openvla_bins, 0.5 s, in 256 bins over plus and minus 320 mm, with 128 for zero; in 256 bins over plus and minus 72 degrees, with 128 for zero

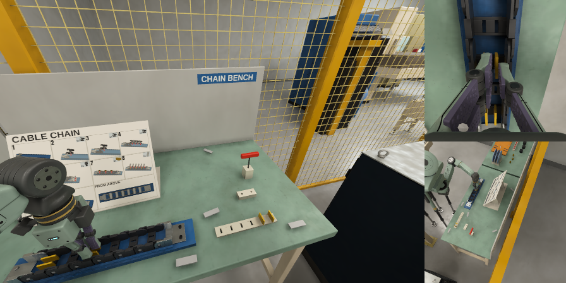R -323 277 400, 1 87 49, 25 47 -85, 8. Base. Head -20 31. Camera 503, 0 -85 -52

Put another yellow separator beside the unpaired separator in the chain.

128 124 125 128 128 128 19 128 128 128 128 128
